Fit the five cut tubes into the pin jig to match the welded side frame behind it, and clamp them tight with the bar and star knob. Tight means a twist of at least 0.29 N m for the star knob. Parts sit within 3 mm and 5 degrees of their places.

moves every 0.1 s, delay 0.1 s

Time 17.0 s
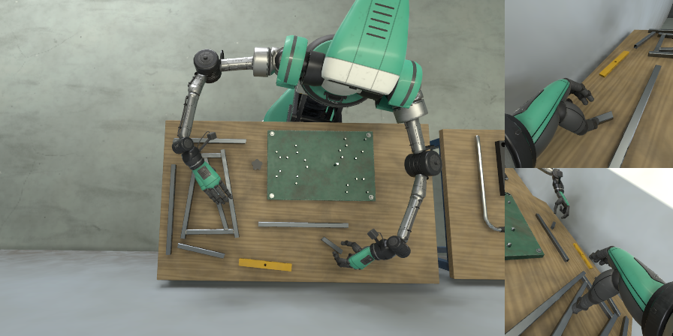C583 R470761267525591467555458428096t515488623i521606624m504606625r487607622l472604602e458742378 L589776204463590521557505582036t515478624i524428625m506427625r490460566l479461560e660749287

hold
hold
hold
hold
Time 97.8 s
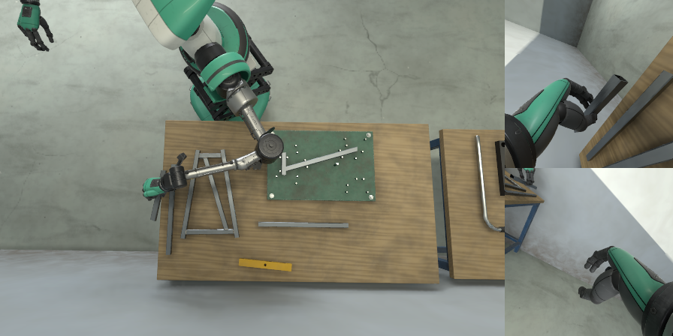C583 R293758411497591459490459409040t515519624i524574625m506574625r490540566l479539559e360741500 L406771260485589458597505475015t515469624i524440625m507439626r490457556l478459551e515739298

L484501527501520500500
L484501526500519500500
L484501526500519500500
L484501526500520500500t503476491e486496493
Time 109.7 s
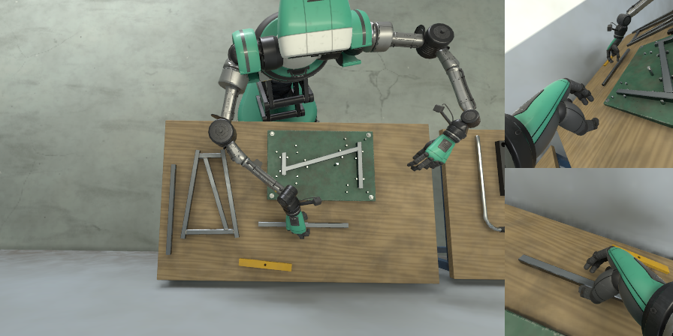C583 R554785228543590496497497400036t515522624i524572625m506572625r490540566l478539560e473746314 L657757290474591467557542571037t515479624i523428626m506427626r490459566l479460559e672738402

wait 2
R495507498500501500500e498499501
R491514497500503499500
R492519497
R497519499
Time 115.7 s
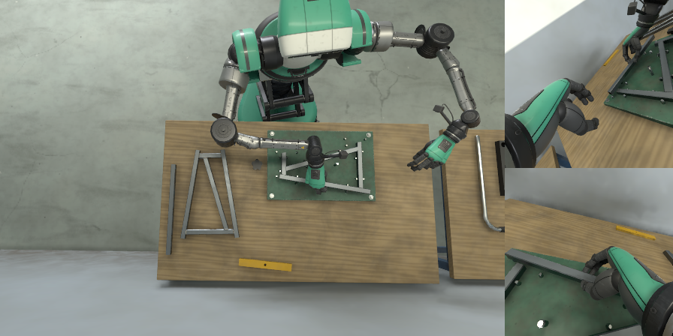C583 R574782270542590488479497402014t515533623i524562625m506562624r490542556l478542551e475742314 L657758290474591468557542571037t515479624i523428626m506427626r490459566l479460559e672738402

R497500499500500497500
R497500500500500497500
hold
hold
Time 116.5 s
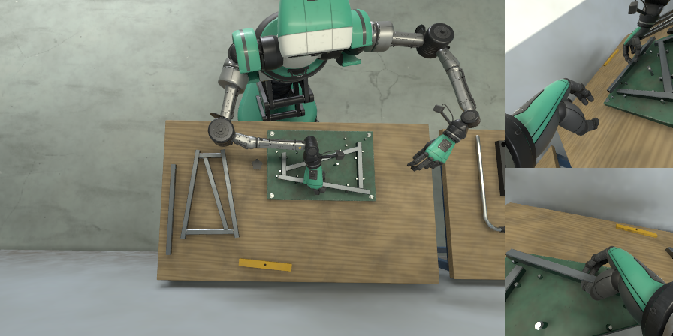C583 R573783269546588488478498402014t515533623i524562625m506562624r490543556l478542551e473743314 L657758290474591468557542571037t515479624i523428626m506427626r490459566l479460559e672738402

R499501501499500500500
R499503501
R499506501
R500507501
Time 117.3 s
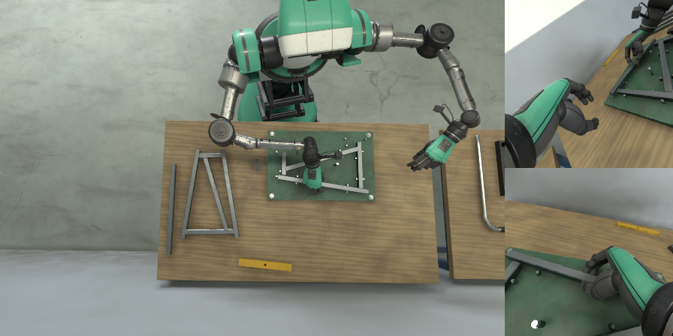C583 R573788270546588487478497402014t515533623i524562625m506562624r490543556l478542551e473746314 L657758290474591468557542571037t515479624i523428626m506427626r490459566l479460559e672738402

R499504501
R499503500
hold
R500501500500499501500
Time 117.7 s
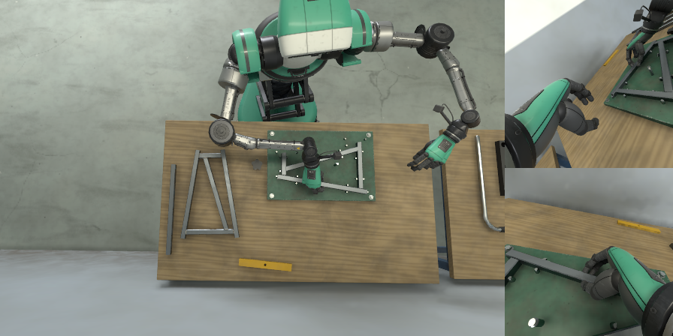C583 R573789270546588487478497402014t515533623i524561625m506562624r490543556l478542551e473746314 L657758290474591468557542571037t515479624i523428626m506427626r490459566l479460559e672738402

hold
hold
hold
Rt502515495i499492498m500493497
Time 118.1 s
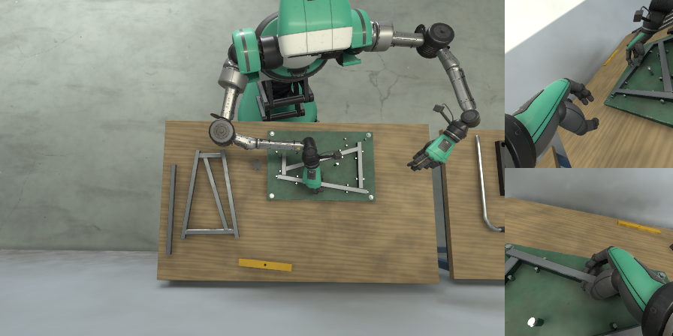C583 R573789270545588487479497402014t515532623i524561625m506562624r490543556l478542551e473746314 L657758290474591467557542571037t515479624i523428626m506427626r490459566l479460559e672738402

R500500500t499500500i500499500m500499500
Rt500499500i500501500m500501500
Rt500499500i500502500m500502500
Rt500499500i500502500m500502500
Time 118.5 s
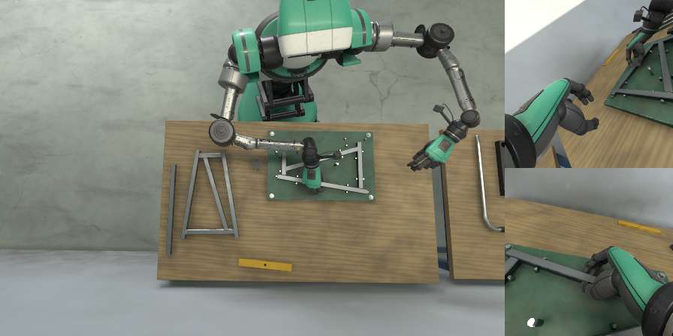C583 R573789270545588487479497402019t515530624i524563625m506564625r490543556l478542551e473746314 L657758290474591468557542571037t515479624i523428626m506427626r490459566l479460559e672738402

R500497501t500498500i500503500m500503500
R500486500t500491500i500508500m500508500r500498503l500498503e500491499
R498474499500501500500r500497504l500499503e498486499
R489464498500503500500r500498507l501498506e493483501
R477461497500506500500t500498500r500499505l500500504e485483504
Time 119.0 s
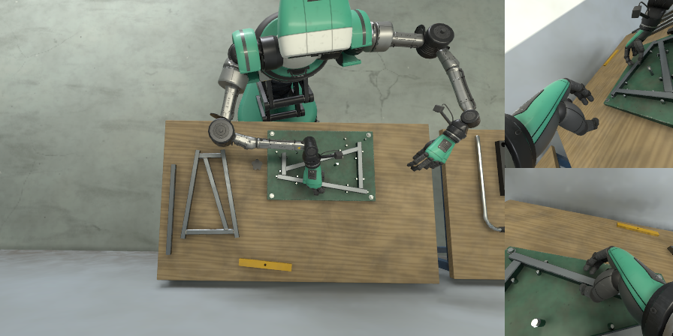C583 R573785270545588487478497402032t515523624i524570625m506570625r490541558l478541553e473744314 L657758290474591468557542571037t515479624i523428626m506427626r490459566l479460559e672738402

R461470495500510500500i500501500r500499503l500500503e475487508
R450484494500512500500r500500502l500500502e468493512
R444494493500514501500r500500502e464497515
R443496493501514501500r500500502e467498516
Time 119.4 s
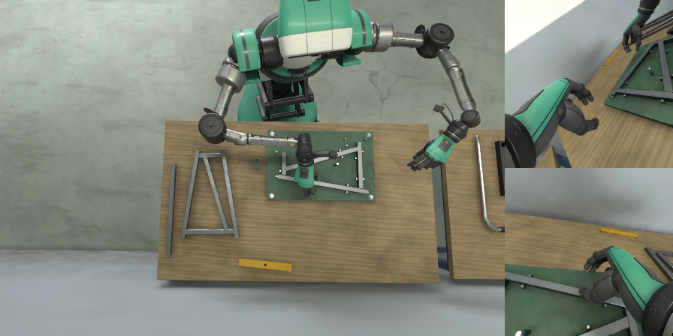C583 R559773268543588482467497406036t515521624i524572625m506572625r490540563l478540557e464739317 L657758290474591467557542571037t515479624i523428626m506427626r490459566l479460559e672738402

R443497493501515501500r500500502l500500501e468499517
R444497493501515501500e470500518
R444497493500514501500e471500520
R444497493500514501500l501499501e473498521
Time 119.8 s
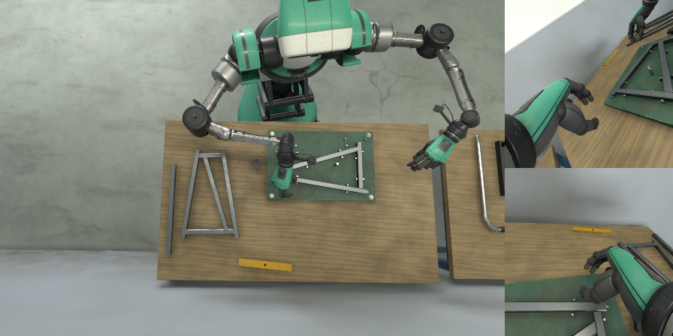C583 R533772264537589473446497416036t515521624i524572625m506572625r490540566l478540559e447738326 L657758290474591468557542571037t515479624i523428626m506427626r490459566l479460559e672738402

R443498493500515501500
R443498492501515501500
R443499492501514501500
R444499492501514501500
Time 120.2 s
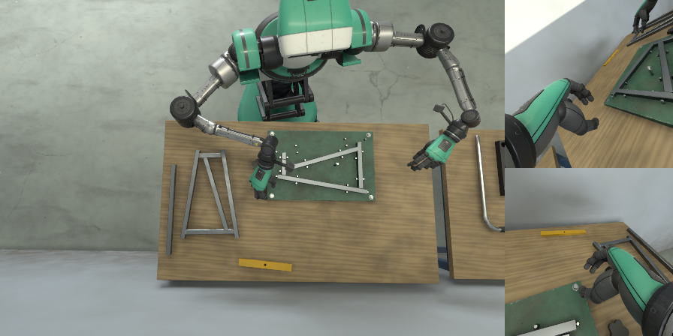C583 R513771262531589467432496426036t515521624i524572625m506572625r490540566l479539560e439738333 L657757290474591467557542571037t515479624i523428626m506427626r490459566l479460559e672738402

R444500493500514500500
R444500493500515500500
R443500493500515501500
R444500492500515501500e488498518
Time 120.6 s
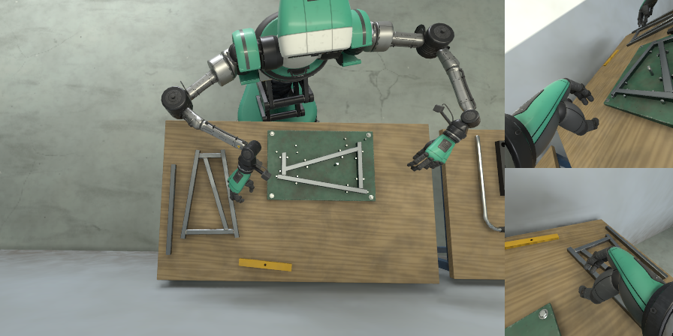C583 R490771258524589462419497441036t515521624i524572625m506572625r490540566l479539560e431739342 L657758290474591467557542571037t515479624i523428626m506427626r490459566l479460559e672738402

R444501492500515501500
R444501492500514501500
R444502493501514501500
R444502493501515500500
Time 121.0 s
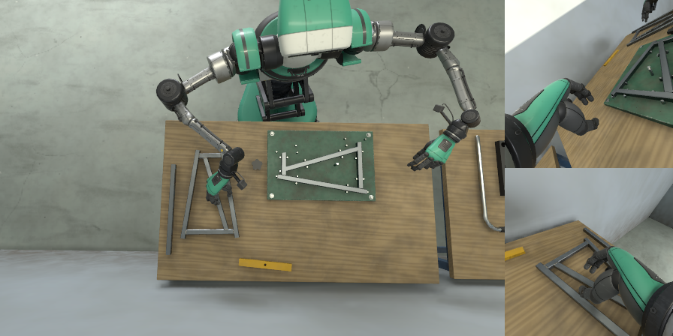C583 R467771255515590458409496459036t515521624i524572625m506572625r490540566l479539560e427739349 L657757290474591467557542571037t515479624i523428626m506427626r490459566l479460559e672737402

R444502493500515500500
R444503493500515501500
R444503492500514501500
R444503492500514501500
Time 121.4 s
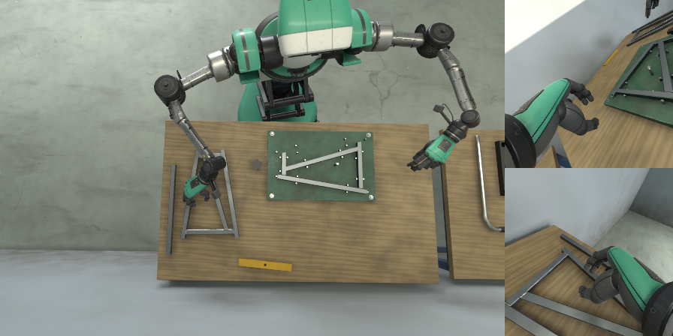C583 R441772252505590457402496480036t515521624i524572625m506572625r490540566l479539560e425740352 L657757290474591467557542571037t515479624i523428626m506427626r490459566l479460559e672737402

R444504492500515501500
R446506493500514501500
R453513494500512501500e502500495
R463521495500510501500e503501494
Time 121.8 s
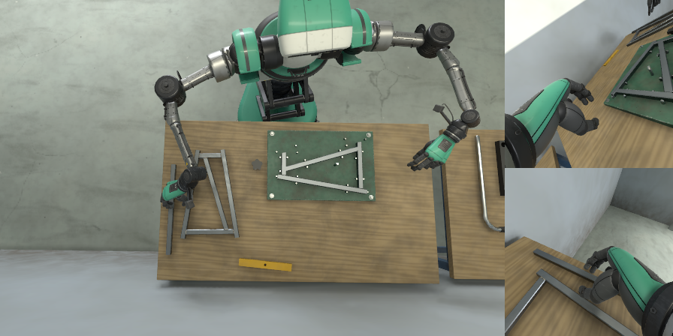C583 R421774249497590457400496497036t515521624i524572625m506572625r490540566l479539560e425741352 L657757290474591467557542571037t515479624i523428626m506427626r490459566l479460559e672737402

R479524497e502502496
R492522499500503500500
R498513501
hold
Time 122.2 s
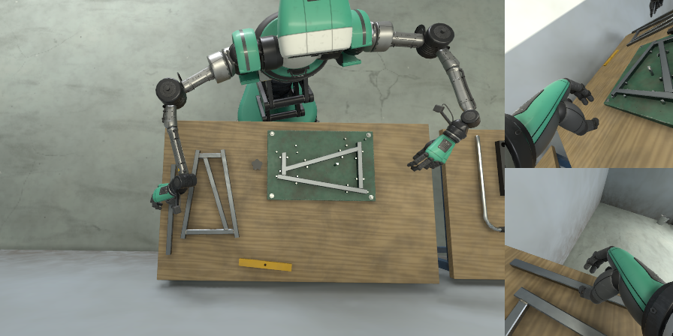C583 R411783248493590458400495507036t515521624i524572625m506572625r490540566l479539560e426741350 L657757290474591467557542571037t515479624i523428626m506427626r490459566l479460559e672737402

hold
hold
hold
R503509496498499500500
R505517493497499500500
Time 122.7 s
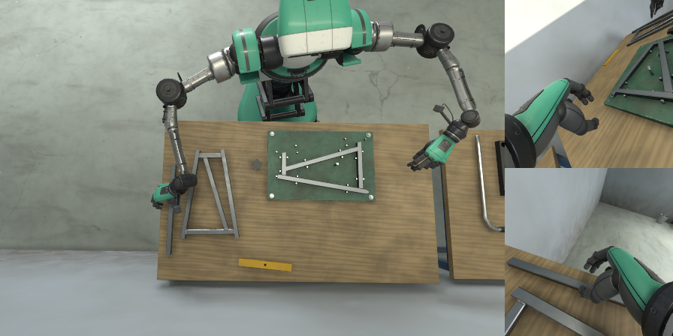C583 R411785247493590457400496507036t515521624i524572625m506572625r490540566l479539560e426742350 L657757290474591467557542571037t515479624i523428626m506427626r490459566l479460559e672737402

R504522494497499499500
R502520497
R500518500
R501513500
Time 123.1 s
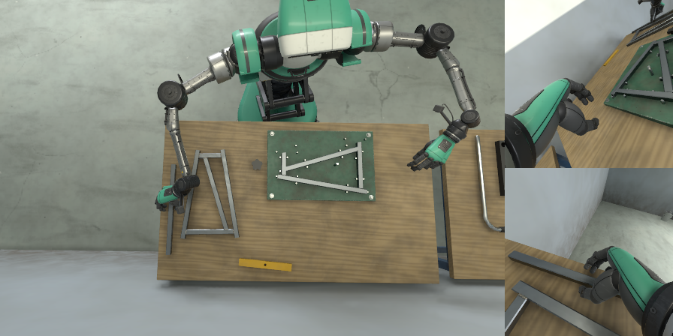C583 R412794246494589455400497506036t515521624i524572625m506572625r490540566l479539560e427743349 L657758290474591468557542571037t515479624i523428626m506427626r490459566l479460559e672737402

R500507500
Rm500501501
R500502500
hold
hold
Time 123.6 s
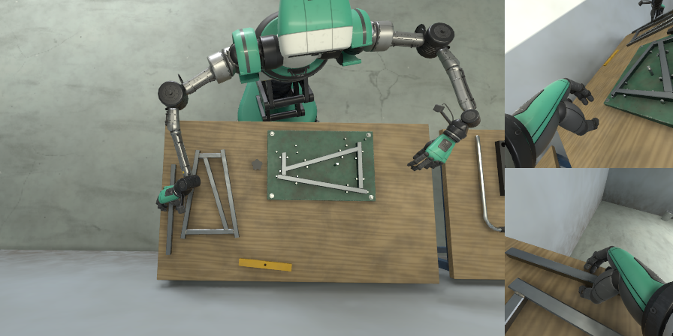C583 R412795246494589454400496506036t515521624i524572625m506572624r490540566l479539560e427744349 L657758290474591467557542571037t515479624i523428626m506427626r490459566l479460559e672737402

R500501500t500505500i500495500m500496501
R500499500t500510500i500489500m500491501
Rt500511500i500489500m500489500
Rt500510500i500495500m500489500
Rt500502500m500495500
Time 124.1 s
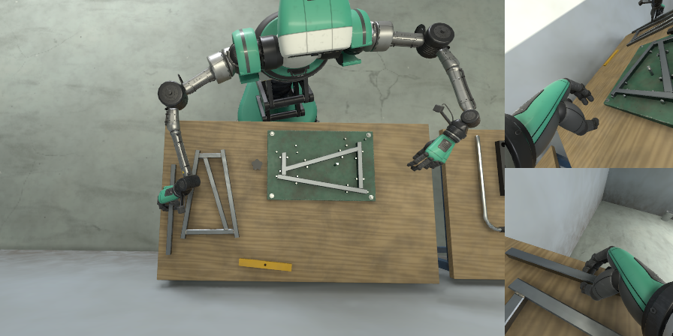C583 R412795246494589455400496506017t515531624i524563626m507563625r490540566l479539560e427744349 L657758290474591467557542571037t515479624i523428626m506427626r490459566l479460559e672737402

Rt501505499i499495499m500497499
Rt502521492i498487496m499490495r500500497l500500498
Rt504535483i497480492m499483490
Rt504535483m499483491r500500497l501500497
Rt504532485m499483492r500500497l501501497
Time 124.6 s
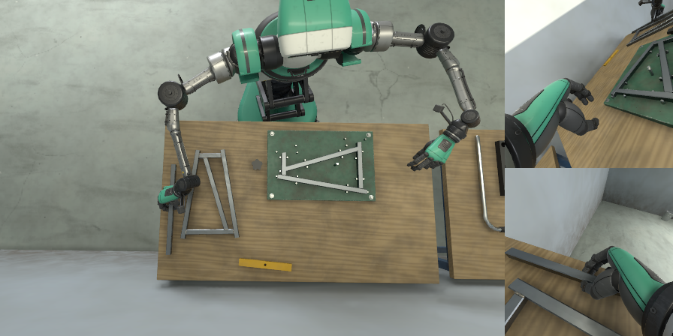C583 R412795246494589455400496506014t515533624i524561625m507562625r490540564l479539558e427744349 L657758290474591467557542571037t515479624i523428626m506427626r490459566l479460559e672737402

Rt503526490i497485495m498487495r500500497
Rt503528488i496484494m498486494r500500497l500500498
Ri496483494m498485493r500500497l500500498
Rt503526490i497484495m499486494l500500498
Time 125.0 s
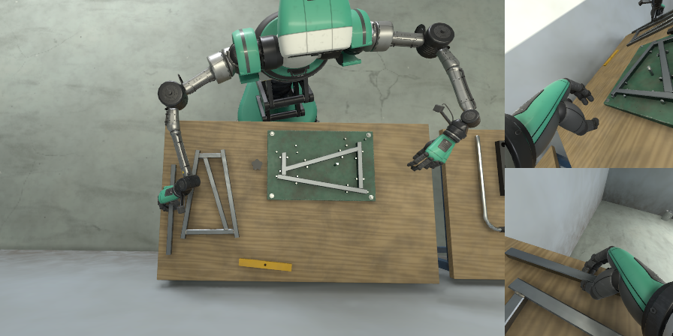C583 R412795246494589455400497506014t515533624i524561625m507562625r490540560l479540554e427744349 L657757290474591467557542571037t515479624i523428626m506427626r490459566l479460559e672737402

Rt502518494i498489497m499490496r500501497l500501498
Rt502517494m499491496l500501498
Rt501516495i498490497
R500493500t501514495i499491497m499492497r499501499
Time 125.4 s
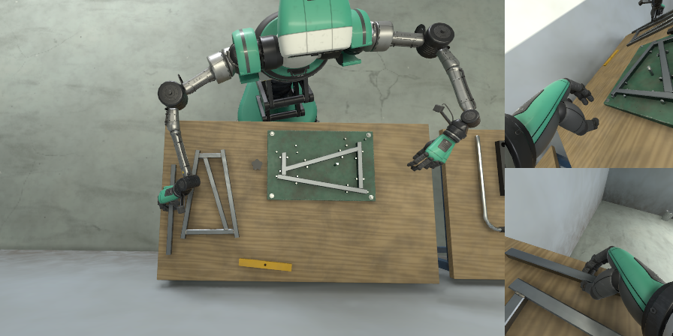C583 R412795246494589454400496506015t515532624i523561626m507562625r491541557l479541552e427744349 L657757290474591467557542571037t515479624i523428626m506427626r490459566l479460559e672737402

R500481500t501515495l500501499
R502465500t502519493i499489496m499491496r499501499
R506452501500498501500t503523492i498488496m499489495r500501499
R518453502500495501500t504526490i498487495m499487494r500502499
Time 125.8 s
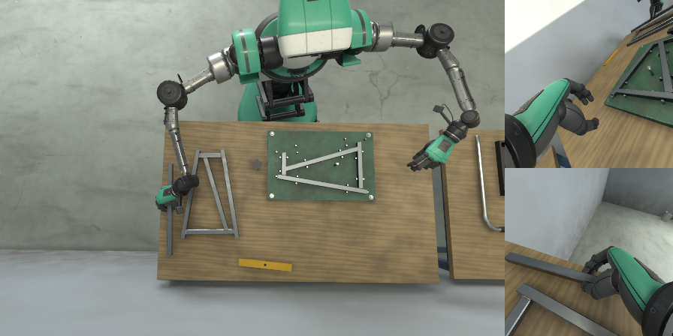C583 R412786246494589455400497506015t514531624i524560626m507561625r490542556l478542551e426743349 L657758290474591468557542571037t515479624i523428626m506427626r490459566l479460559e672738402

R534465502500490500500t504527489i497486495
R547480503500486500500t504528489m499486494
R554489503500484500500t504527489
R556493504500484500500e500496499
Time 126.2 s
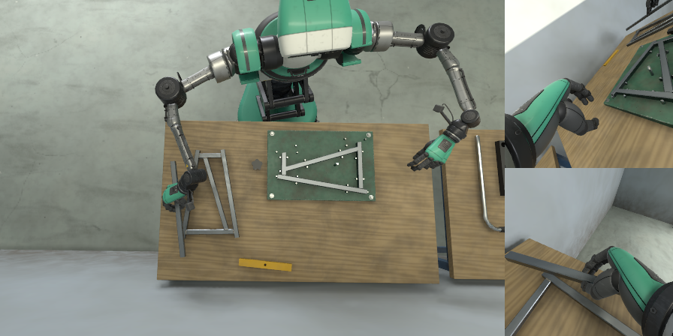C583 R427774246500589454400496491014t514532624i523561626m506561625r490543556l478542551e426741351 L657758290474591468557542571037t515479624i523428626m506427626r490459566l479460559e672737402

R557495505500484500500t504526490m499487494
R556495506500483500500t504525491m499488494
R556496508500483500500t504524491i499487495
R555496509500483499500t504523492m499489495
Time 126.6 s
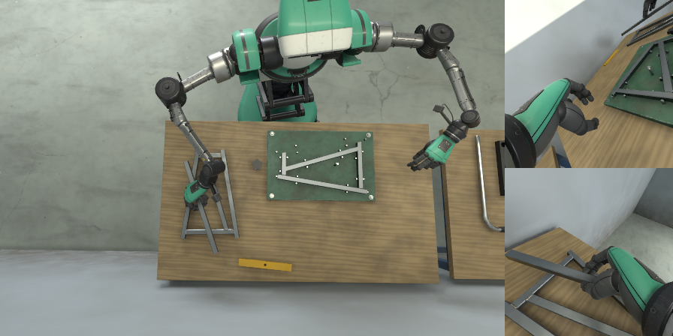C583 R453772249511589456406495466014t514531624i523560626m506561625r490543556l478542551e426740350 L657758290474591468557542571037t515479624i523428626m506427626r490459566l479460559e672738402

R555496511500483499500i499488496
R555496512500483500500t504523492
R555497514500484500500e504497493
R555498516500484500500t504522492e505497491
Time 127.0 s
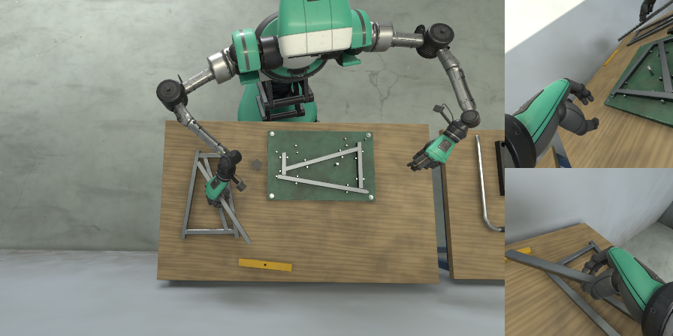C583 R475771253521589460416495446015t515531624i525560626m506561625r490543556l478542551e428740347 L657758290474591468557542571037t515479624i523428626m506427626r490459566l479460559e672738402

R554497518500484500500i497489496m500490496e506496490 Le500498501
R553499520501483500500
R552496520500483500500
R551499522500484500500
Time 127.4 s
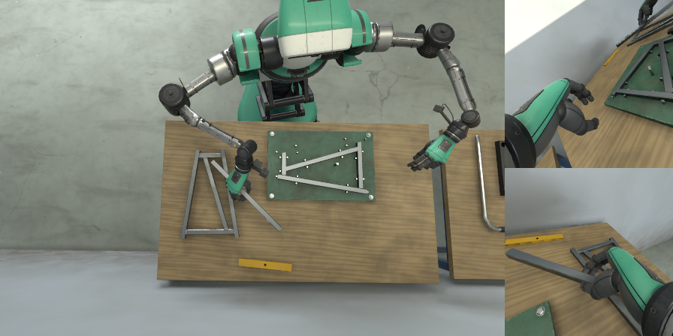C583 R495771260529589465429495430015t515531624i523561626m506561625r490543556l478542551e430739344 L657757290474591467557542571037t515479624i523428626m506427626r490459566l479460559e672737402

R552499523500484500500
R551500525501484499500e511498486
R550500526500484499500e512497486
R549499528500484500500e515496484
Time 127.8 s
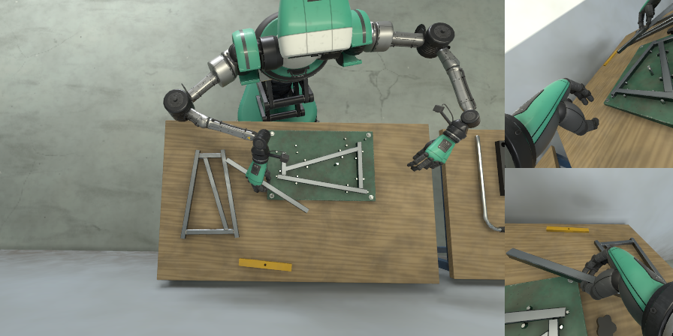C583 R516771269536589472446495416015t515531624i523561626m506561625r490543556l478542551e434739338 L657758290474591468557542571037t515479624i523428626m506427626r490459566l479460559e672737402

R549500529500484500500e518499482
R548501530500484500500e519499482
R547502531500484500500e520500482
R546501532500485500500e523499481
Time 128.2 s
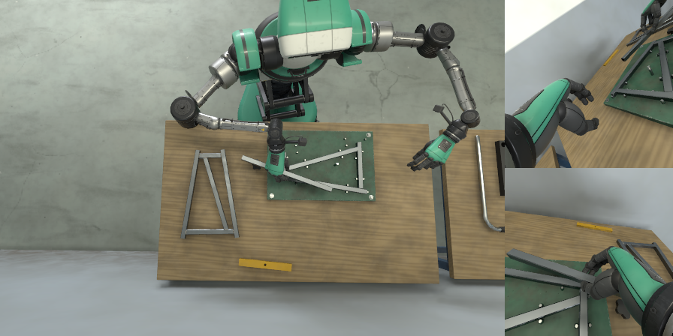C583 R536772281540589480466495406015t515531624i523561626m506561625r490543556l478542551e441738331 L657758290474591468557542571037t515479624i523428626m506427626r490459566l479460559e672737402

R545501533500485500500e525500481
R545501535500485500500e525498482
R544502536500485500500t502522492e529499482
R544502536500485499500e531499483
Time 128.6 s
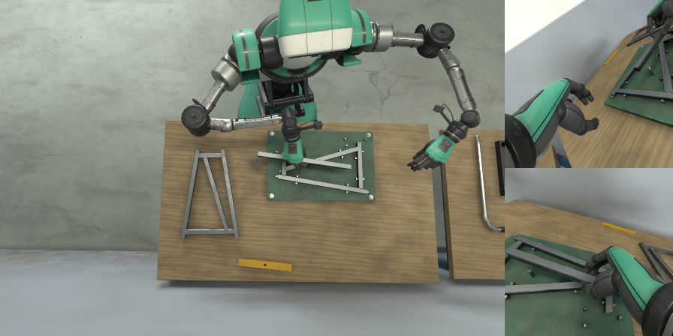C583 R556773297543590490489495401015t515531624i523561626m506561625r490543556l478542551e454737322 L657757290474591467557542571037t515479624i523428626m506427626r490459566l479460559e672737402

R543503536500486500500e534501483
R541505533500487500500e534502485
R535513529500488500500e531506488
R525520521501491499500e522509493
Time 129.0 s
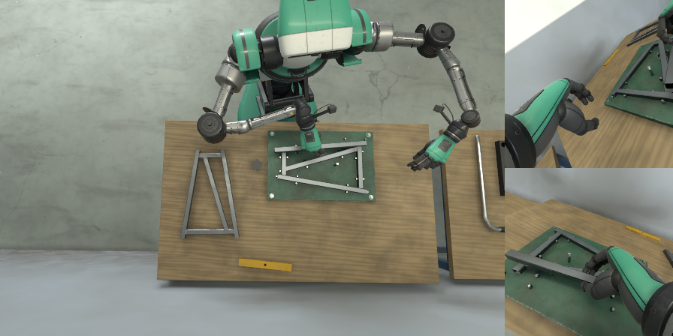C583 R571775309544590497505495400015t514531624i523560626m506561625r490543556l478542551e464738317 L657757290474591467557542571037t515479624i523428626m506427626r490459566l479460559e672737402

R513521511500495499500
R504515504
R499508502
R499501501
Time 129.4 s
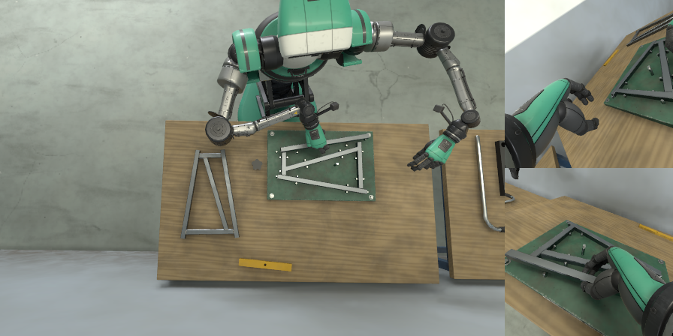C583 R577783313545589500511495401015t514531624i523560626m506561625r490543556l478542551e470742315 L657758290474591467557542571037t515479624i523428626m506427626r490459566l479460559e672737402

hold
hold
hold
R497498499501500499500
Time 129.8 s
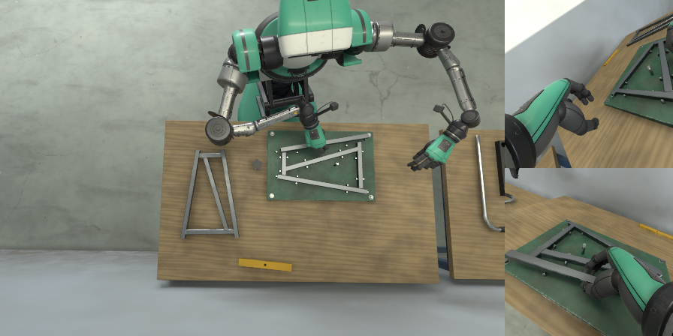C583 R577783313545589500511495401015t514531624i523560626m506561625r490543556l478542551e470742315 L657758290474591467557542571037t515479624i523428626m506427626r490459566l479460559e672737402

R495497497501501498500
R494497496501502498500
R495497497
R497498499500501499500
